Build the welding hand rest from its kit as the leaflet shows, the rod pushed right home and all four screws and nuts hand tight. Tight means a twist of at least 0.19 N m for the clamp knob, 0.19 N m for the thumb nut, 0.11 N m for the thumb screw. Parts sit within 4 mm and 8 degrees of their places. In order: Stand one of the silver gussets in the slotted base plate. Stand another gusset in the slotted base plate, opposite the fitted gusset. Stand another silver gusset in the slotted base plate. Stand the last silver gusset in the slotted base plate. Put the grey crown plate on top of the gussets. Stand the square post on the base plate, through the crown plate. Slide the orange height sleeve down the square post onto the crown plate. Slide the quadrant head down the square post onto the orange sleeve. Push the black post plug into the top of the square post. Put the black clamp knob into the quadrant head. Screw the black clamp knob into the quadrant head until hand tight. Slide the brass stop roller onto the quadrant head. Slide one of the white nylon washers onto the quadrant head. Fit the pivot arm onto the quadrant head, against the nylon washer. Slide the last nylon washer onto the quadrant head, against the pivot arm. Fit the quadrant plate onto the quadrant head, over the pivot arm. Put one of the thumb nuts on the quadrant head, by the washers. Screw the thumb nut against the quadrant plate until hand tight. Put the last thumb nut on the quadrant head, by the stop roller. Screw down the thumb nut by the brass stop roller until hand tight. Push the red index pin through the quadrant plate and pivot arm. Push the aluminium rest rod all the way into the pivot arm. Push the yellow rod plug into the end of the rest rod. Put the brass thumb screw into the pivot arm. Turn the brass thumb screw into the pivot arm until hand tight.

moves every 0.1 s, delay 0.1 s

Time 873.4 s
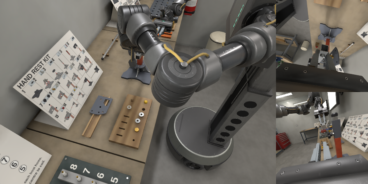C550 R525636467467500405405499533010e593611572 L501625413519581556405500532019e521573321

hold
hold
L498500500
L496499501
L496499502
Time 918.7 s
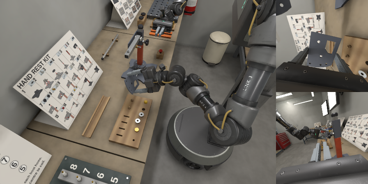C550 R525636467468500405405499532010e593601567 L492654396411541520532587462084e577633321

L528487537508504512500
L524487537509504511500e520517524
L519486536510504510500
L514486534511503509500
L510487533512502509500
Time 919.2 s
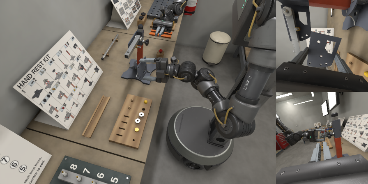C550 R525636467467500405405499533010e593601567 L503648413407521531513596474084e588642333

L507488531512501508500
L506489530513501507500
L505489528513499505500
L504490525512498504500
L502493516508498502500
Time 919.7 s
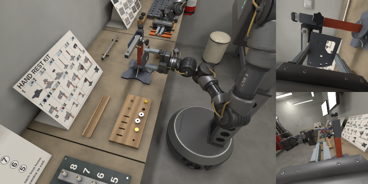C550 R525636467467500405405499533010e593601567 L506642427406503533501600495084e592647345

L501496508
hold
hold
hold
hold
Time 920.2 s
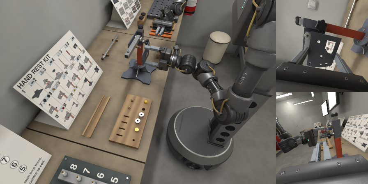C550 R525636467467500405405499533010e593601567 L506641431405500532500600500084e593649351

hold
L500500500
L500501499
hold
hold
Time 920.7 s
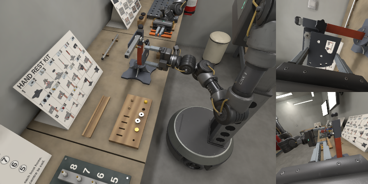C550 R525636467467500405405499533010e593601567 L506642430405500532500600500084e593649351

hold
L500490501500500501500
L499480502
L498474503e493501508
L498475503
L496482503
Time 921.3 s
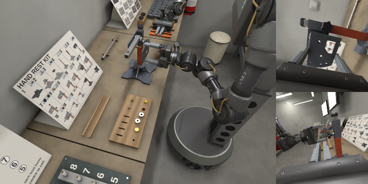C550 R525636467467500405405499533010e593601567 L506636431405500532500600500084e592649352

L494489503
L493494503
L494495503
hold
L497497501
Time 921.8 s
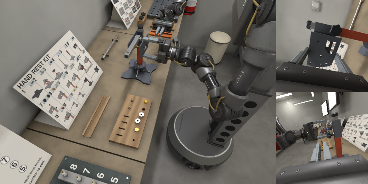C550 R525636467467500405405499533010e593601567 L504631432406500533500600499085e589650355

hold
hold
hold
hold
hold
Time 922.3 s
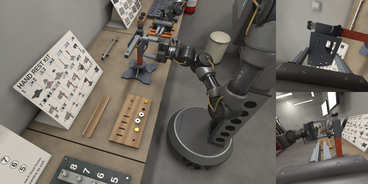C550 R525636467467500405405499533010e593601567 L503630433406500533500600499085e589650355

hold
hold
L500499499
L501499498
L501499497
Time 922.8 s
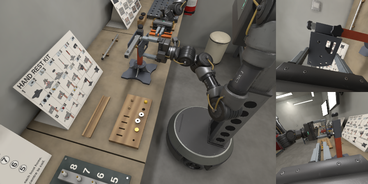C550 R525636467467500405405499533010e593601567 L503630433406500533500600499084e589650355

L500499496
L500499497
hold
hold
L501500500500497500500
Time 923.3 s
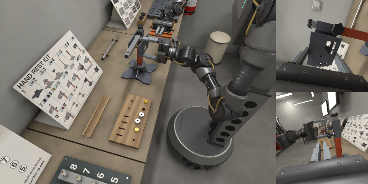C550 R525636467467500405405499533010e593601567 L503630432405500532500600500084e589649354

L502500500500495501500
L502500500500494501500
L502500500501495501500
L500499501
L498499501
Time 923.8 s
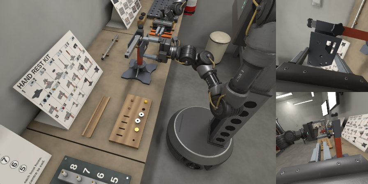C550 R525636467467500405405499533010e593601567 L504630432403499526499600500084e592651360

L496499502500499500500
L496500502
hold
hold
hold
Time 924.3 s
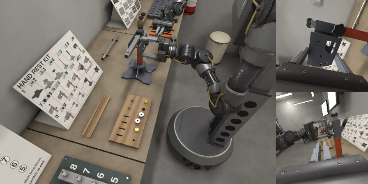C550 R525636467467500405405499533010e593601567 L502630432403499524499600500084e592651362

hold
hold
L500499501
L499499502500501500500
L498499503
hold
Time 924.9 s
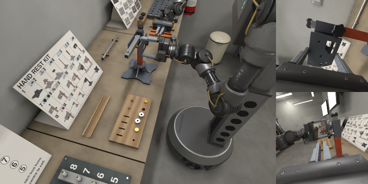C550 R525636467467500405405499533010e593601567 L502630433403499525499600500084e592651362

L499499502
hold
hold
hold
hold
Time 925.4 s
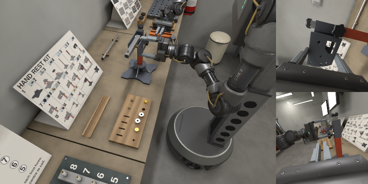C550 R525636467467500405405499533010e593601567 L502630433403499525499600500084e591651362

hold
hold
hold
L500499500
L499499501
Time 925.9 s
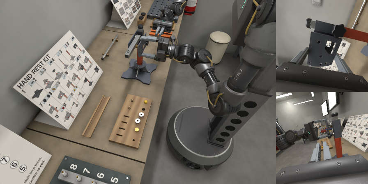C550 R525636467467500405405499533010e593601567 L502630433403499525499600500084e591651362

hold
L499499501
L499499501
L498499501
hold
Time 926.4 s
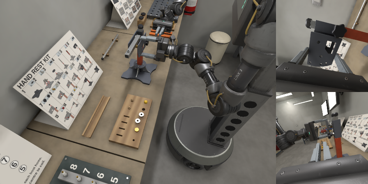C550 R525636467467500405405499533010e593601567 L501630433403499525499600500084e590651362

L499499501
hold
hold
hold
hold
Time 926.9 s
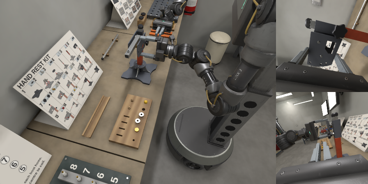C550 R525636467467500405405499533010e593601567 L501630434403499525499600500084e590651363

hold
hold
hold
hold
hold
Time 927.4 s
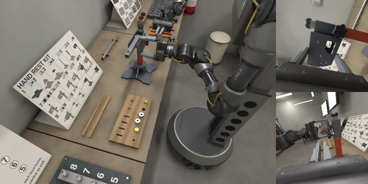C550 R525636467467500405405499533010e593601567 L501630434403499525499600500084e590651363

hold
hold
hold
hold
hold
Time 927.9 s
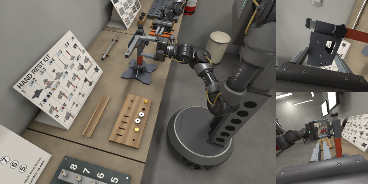C550 R525636467467500405405499533010e593601567 L501630434403499525499600500084e590651363

hold
hold
hold
hold
hold
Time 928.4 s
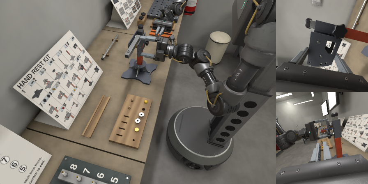C550 R525636467467500405405499533010e593601567 L501630434403499525499600500084e590651363

hold
hold
hold
hold
hold
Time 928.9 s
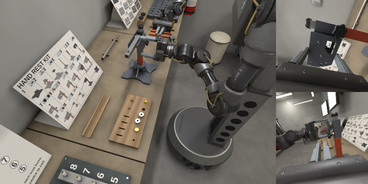C550 R525636467467500405405499533010e593601567 L501630434403499525499600500084e590651363

hold
L499499501
L497499501
L496499501
L496499501
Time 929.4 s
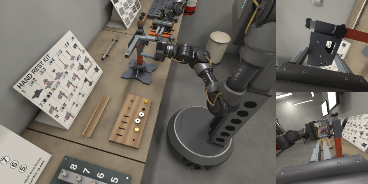C550 R525636467467500405405499533010e593601567 L500630434403499525499600500084e590651363

L496499501
L497499501
L497499501
L497499501
L497499501
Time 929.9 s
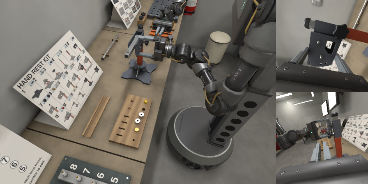C550 R525636467467500405405499533010e593601567 L498630434403499525499600500084e588651363

L498499501
L498499501
L498499501
hold
L498499501
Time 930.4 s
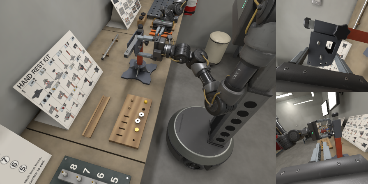C550 R525636467467500405405499533010e593601567 L498630434403499526499600500084e587651363

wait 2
L499499500
L500499500
L501499500
L501499499
L502499499
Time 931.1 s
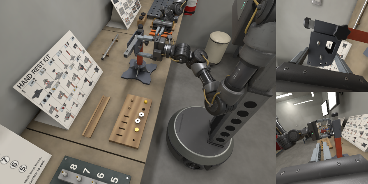C550 R525636467467500405405499533010e593601567 L498630434403499525499600500084e587651363

hold
hold
L501499500
L501500500
hold
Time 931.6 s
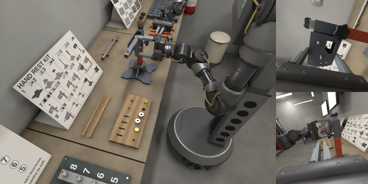C550 R525636467467500405405499533010e593601567 L498630434403499525499600500084e588651363

hold
L501500500
hold
L501500499
hold
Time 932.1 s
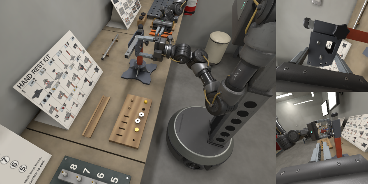C550 R525636467467500405405499533010e593601567 L498630434403499525499600500084e588651363

hold
hold
L500500500
hold
hold
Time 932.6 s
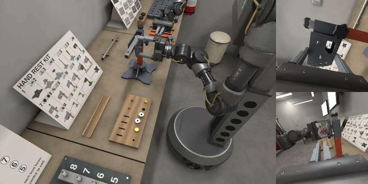C550 R525636467467500405405499533010e593601567 L498631434403499525499600500084e588651363

hold
hold
hold
hold
hold
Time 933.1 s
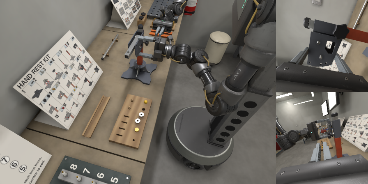C550 R525636467467500405405499533010e593601567 L498631434403499525499600500084e588651363

hold
hold
hold
hold
hold
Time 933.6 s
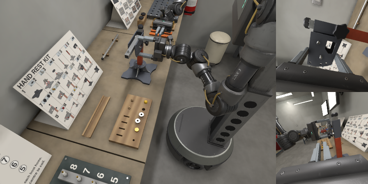C550 R525636467467500405405499533010e593601567 L498631434403499525499600500084e588651363

hold
hold
hold
hold
hold
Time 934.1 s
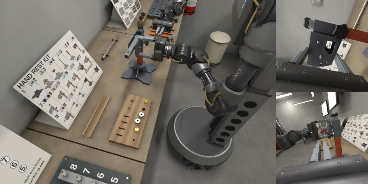C550 R525636467467500405405499533010e593601567 L498631434403499525499600500084e588651363

L499500501
L498500501
L498500501
L498500500
L499499500
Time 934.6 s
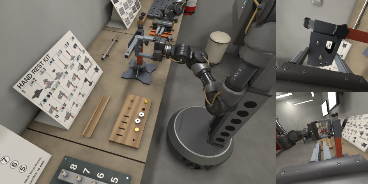C550 R525636467467500405405499533010e593601567 L498631434403499525499600501084e588651363

hold
L499498500
hold
hold
hold
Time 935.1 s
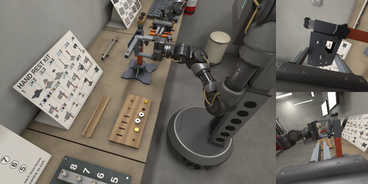C550 R525636467467500405405499533010e593601567 L498630434403499525499600500084e588651363

L500499500500500501500
hold
L500500500
hold
L500500501
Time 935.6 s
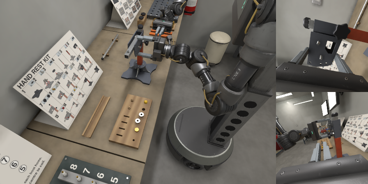C550 R525636467467500405405499533010e593601567 L497630434403499525499600500084e587651363

L499500501
hold
L498499501
L499499501e495499499
hold
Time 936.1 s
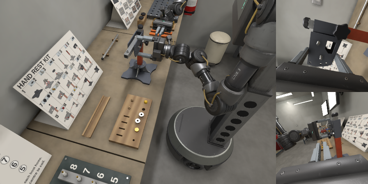C550 R525636467467500405405499533010e593601567 L497630434403499525499600500084e587651363

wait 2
L500500500
L500500499
L499500499
hold
L498500500
L497500501
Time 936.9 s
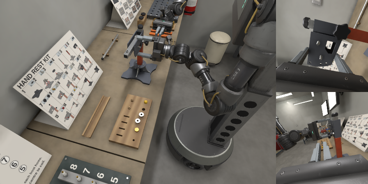C550 R525636467467500405405499533010e593601567 L497630434403499525499600500084e586650363

hold
hold
L498500500
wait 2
L500500499500499500515
L501500499
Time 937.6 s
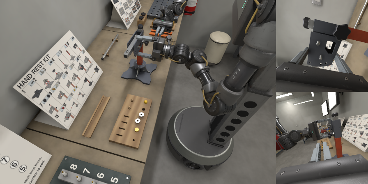C550 R525636467467500405405499533010e593601567 L497630434403498526498600500084e586650362

hold
L503500499500500499500
L514500494500502499500
L527500489500504499500
L535501485500505500500
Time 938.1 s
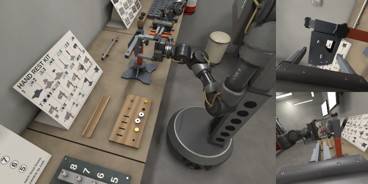C550 R525636467467500405405499533010e593601567 L500630433404499527499600500099e587650362

L533500485500505500500
L521500490
hold
L500500500
hold
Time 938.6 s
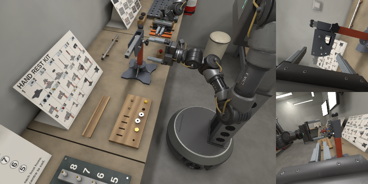C550 R525636467467500405405499533010e593601567 L511631428405500532500600500099e596649351

hold
hold
hold
hold
L499499500
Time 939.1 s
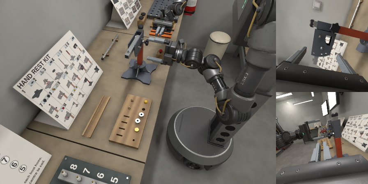C550 R525636467467500405405499533010e593601567 L511630428405500532500600500099e596649351

hold
L500499499
hold
hold
L500501500
Re500499498 Le498495497
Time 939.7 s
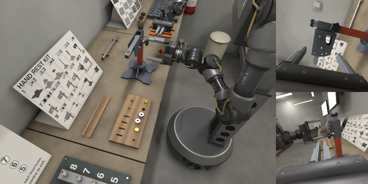C550 R525636467467500405405499533010e593601567 L510630428405500532500600500099e596649351

R500501500e500496496 L500501500e498490496
Re500494494 Le500484495
Re500493493 Le502481495
Re500491492 Le502479495
Re500491492 Le501479496
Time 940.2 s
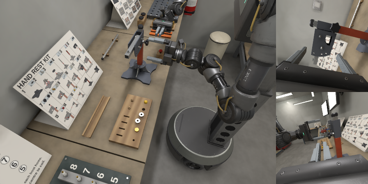C550 R525636467468500405405499532010e593599565 L510630428405499532499600500099e596644350

R500500500e500491492 Le501479497
Re500491492 Le501481498
Re500492493 Le501484498
R501500500 L501499500
Re500497498 Le501494499
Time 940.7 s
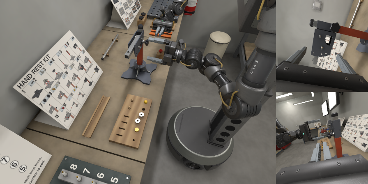C550 R525636467468500405405499532010e593595561 L510631428405499532499600500099e596634348

hold
hold
hold
hold
L497502491495499496494
L495505482491497492488
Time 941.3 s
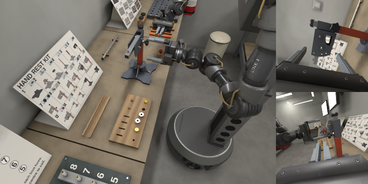C550 R526637467467500405405499533010e593594561 L510630428405500532500600500099e596633348

L493508477489496490500
L493510476489495490494
L493511476489495489500
L494511476490495488494
L494512476491496488500
